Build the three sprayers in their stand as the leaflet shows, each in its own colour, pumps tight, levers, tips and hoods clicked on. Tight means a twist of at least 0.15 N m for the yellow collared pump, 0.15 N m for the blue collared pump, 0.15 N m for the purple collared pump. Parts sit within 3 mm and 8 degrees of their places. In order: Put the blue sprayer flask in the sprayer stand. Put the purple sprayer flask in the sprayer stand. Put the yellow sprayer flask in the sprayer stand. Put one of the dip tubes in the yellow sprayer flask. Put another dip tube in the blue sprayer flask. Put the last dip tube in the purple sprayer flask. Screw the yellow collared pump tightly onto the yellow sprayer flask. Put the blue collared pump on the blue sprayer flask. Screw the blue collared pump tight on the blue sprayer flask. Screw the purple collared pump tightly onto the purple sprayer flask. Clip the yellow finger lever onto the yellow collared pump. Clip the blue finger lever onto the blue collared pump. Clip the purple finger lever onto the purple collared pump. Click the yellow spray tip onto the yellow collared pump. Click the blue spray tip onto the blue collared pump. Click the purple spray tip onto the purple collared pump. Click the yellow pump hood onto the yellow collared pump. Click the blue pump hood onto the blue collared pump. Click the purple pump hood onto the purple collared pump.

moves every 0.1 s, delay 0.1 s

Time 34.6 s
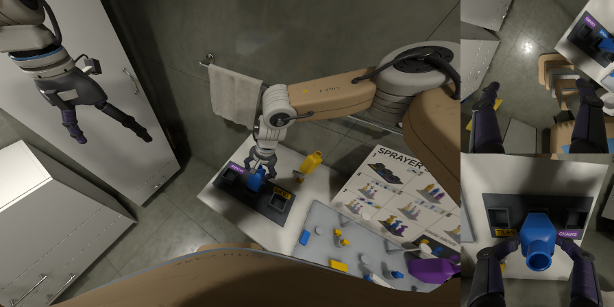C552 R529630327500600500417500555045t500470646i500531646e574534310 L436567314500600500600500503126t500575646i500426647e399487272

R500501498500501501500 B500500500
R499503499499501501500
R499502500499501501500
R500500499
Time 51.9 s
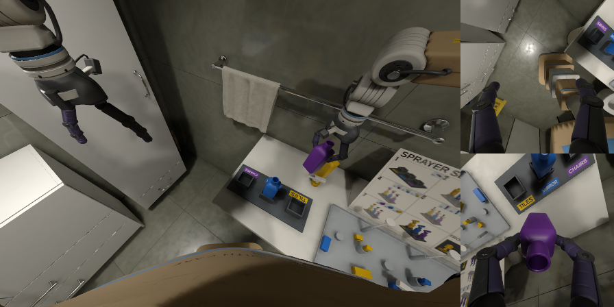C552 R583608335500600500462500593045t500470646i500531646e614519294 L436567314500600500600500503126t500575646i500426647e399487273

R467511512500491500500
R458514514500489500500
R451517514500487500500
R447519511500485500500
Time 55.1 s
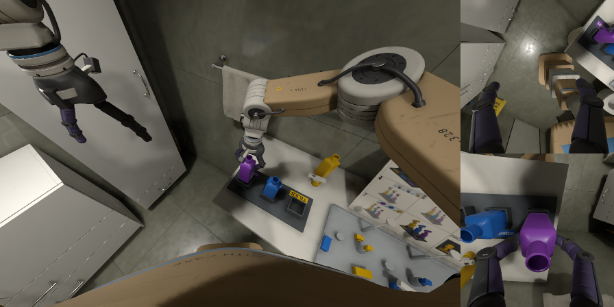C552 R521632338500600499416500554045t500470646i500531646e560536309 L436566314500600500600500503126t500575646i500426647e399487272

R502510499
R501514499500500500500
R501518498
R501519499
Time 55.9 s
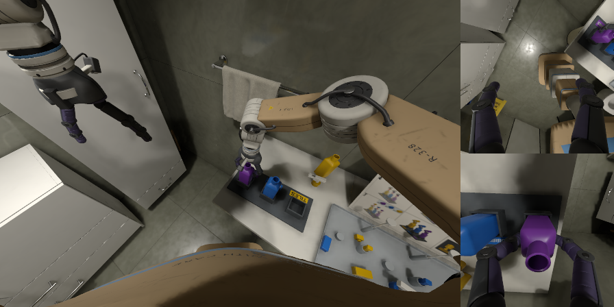C552 R521645338500600499416501555045t500470646i500531646e557545309 L436566314500600500600500503126t500575646i500426647e399487272

hold
Rt500509498i500486497
R501499499t500499500i500499500
Rt500498500i500502500
Rt500496500i500504500
Rt500496500i500504500
Rt500497500
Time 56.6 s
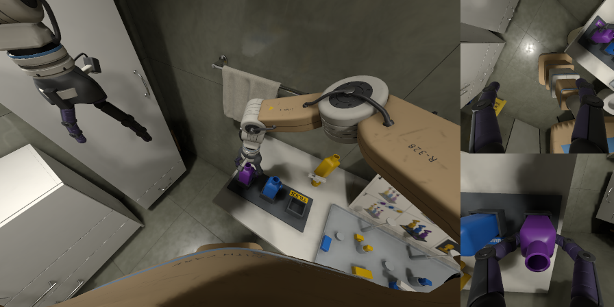C552 R521645338500600499416500555050t500467646i500534646e557545309 L436566314500600500600500503126t500575646i500426647e399487272

Rt500498500
Rt500498500
R501492498
R501481498
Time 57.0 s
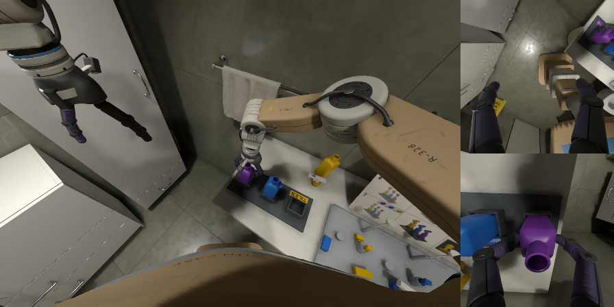C552 R521645338500600499416500555056t500463646i500536646e557545309 L436566314500600500600500503126t500575646i500426647e399487272

R502468499e504477503
R504458499e507469501
R511458498500502499500t500497500i500504500
R522465498501504497500
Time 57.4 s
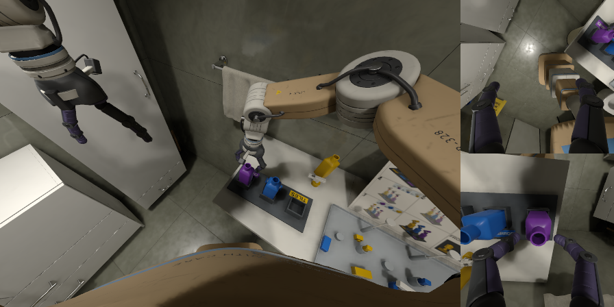C552 R522631338500600500416500555057t500462646i500536646e560536310 L436567314500600500600500503126t500575646i500426647e399487273

R536477499502507496500
R550491498502510495500
R557500498503511494500
R561503499504512493500e535497498
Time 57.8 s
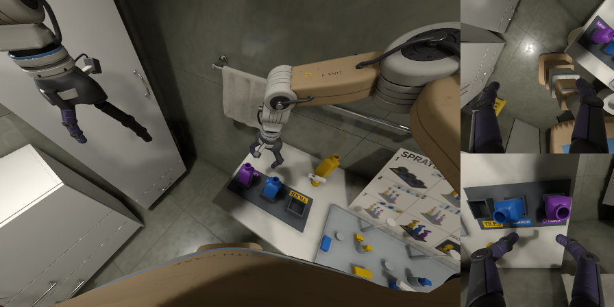C552 R539624338506600503424503564063t500460646i500540646e572529310 L436566314500600500600500503126t500575646i500426647e399487273

R561503498504512493500e533497496
R562503498504512494500e535499494
R561504498505512494500e535500492
R562503498506512494500
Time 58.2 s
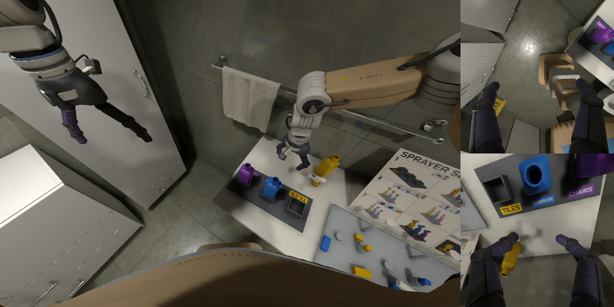C552 R564626338516598507436505577063t500460646i500540646e588528308 L436567314500600500600500503126t500575646i500426647e399487273

R561503498506511494500
R560503499506511494500
R558503499506511494500
R553503498506510495500e528509486
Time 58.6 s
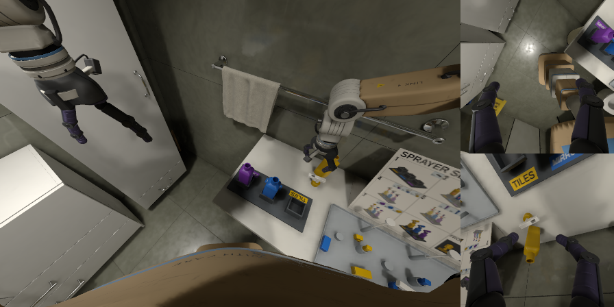C552 R590628338526596512451502587063t500460646i500540646e603528303 L436566314500600500600500503126t500575646i500426647e399487273

R544502504504508496500e519508490
R530500516e506507497
R520498522501501499500e500509501
R513498520e497509503
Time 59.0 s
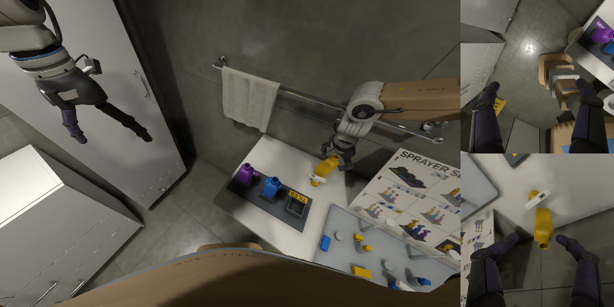C552 R607629343531594514459500591064t500460646i500540646e612531298 L436566314500600500600500503126t500575646i500426647e398487273

R508498512e496505503
Re497502502
hold
hold
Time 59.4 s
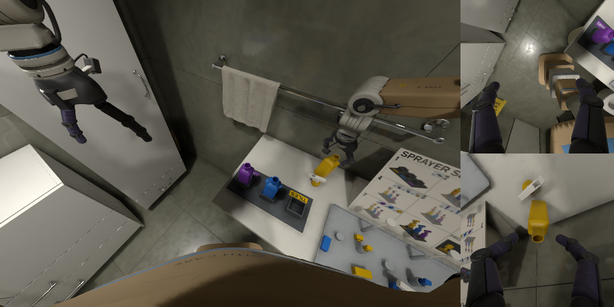C552 R610629347531594514459500591064t500460646i500540646e612533298 L436566314500600500600500503126t500575646i500426647e399487272

hold
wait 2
R498499499
R497499499
hold
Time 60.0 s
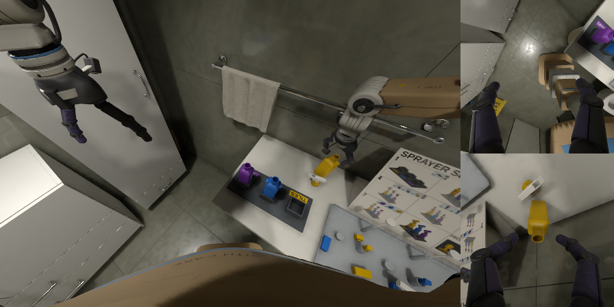C552 R610629347531594514459500591064t500460646i500540646e611533299 L436566314500600500600500503126t500575646i500426647e399487273

hold
hold
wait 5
R504506501500503499500
R507515503500506499500
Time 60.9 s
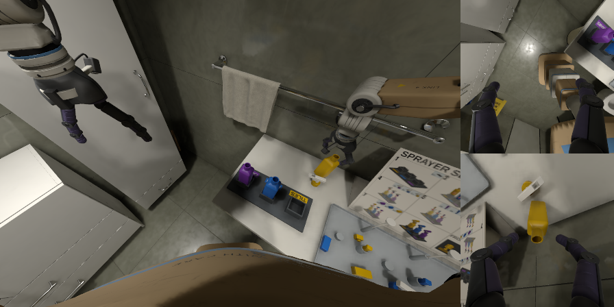C552 R610629347531594514459500591064t500460646i500540646e611533299 L436566314500600500600500503126t500575646i500426647e399487273

R509521503
R508523503e497524501
R509524502e497524501
R509524502501501500500
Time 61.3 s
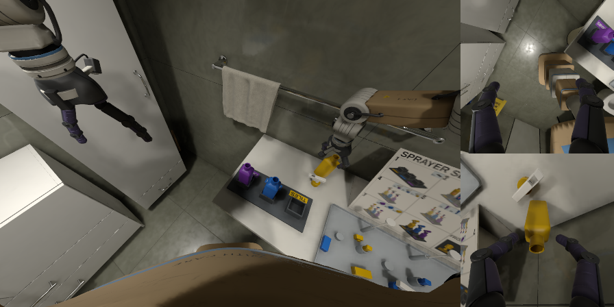C552 R614639349532594512464501593064t500460646i500540646e609541300 L436567314500600500600500503126t500575646i500426647e399487272

R507521502
R505516502
R502508500
hold
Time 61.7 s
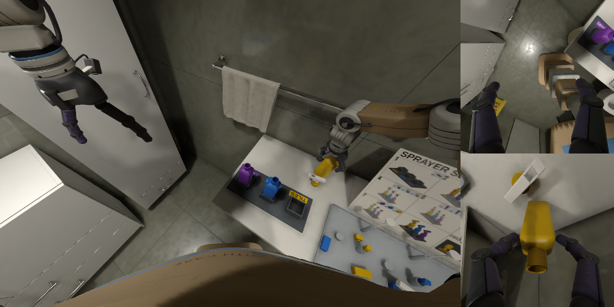C552 R617648350532594512465500594064t500460646i500540646e607548301 L436566314500600500600500503126t500575646i500426647e398487273

hold
R500498499t500505500i500495500
hold
Rt500505500i500495500
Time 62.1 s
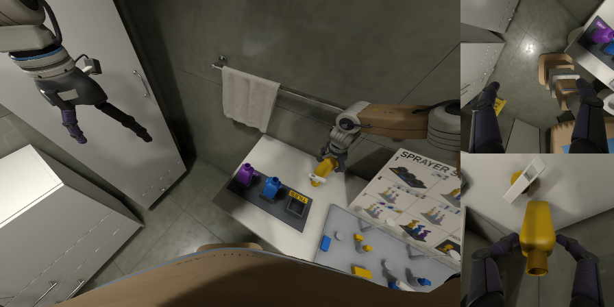C552 R617648350532594512464500593059t500462646i500538646e607549301 L436566314500600500600500503126t500575646i500426647e399487273

Rt500505500i500495500
Rt500505500i500495500
Rt500505500i500495500
Rt500500501i500500501
Rt500506499i500490498
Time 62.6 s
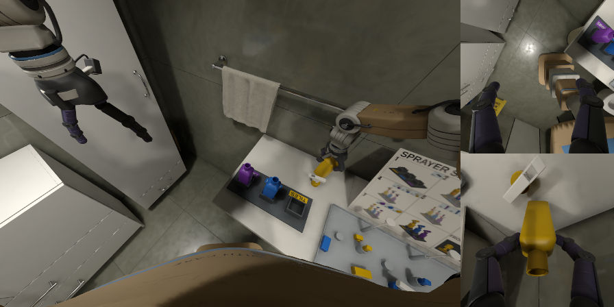C552 R617648350532594512464500593048t500468646i500533646e607549301 L436566314500600500600500503126t500575646i500426647e399487273

Rt500513497i500480495
Rt500518495i500473492
Rt500518495
Rt500519494i500473492
hold
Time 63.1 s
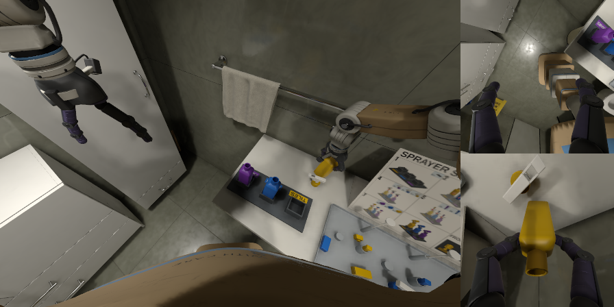C552 R617648350532594512464500593045t500469646i500531646e607549301 L436566314500600500600500503126t500575646i500426647e399487273

hold
R498489498
R496479497
R491471495
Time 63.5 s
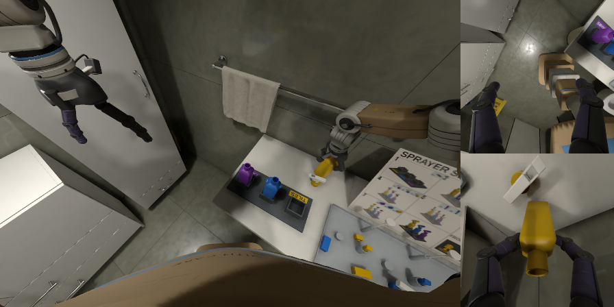C552 R617647350532594512464500593045t500470646i500531646e607548301 L436566314500600500600500503126t500575646i500426647e398487273

R486468493
R484475493
R486485493499500500500
R491493495
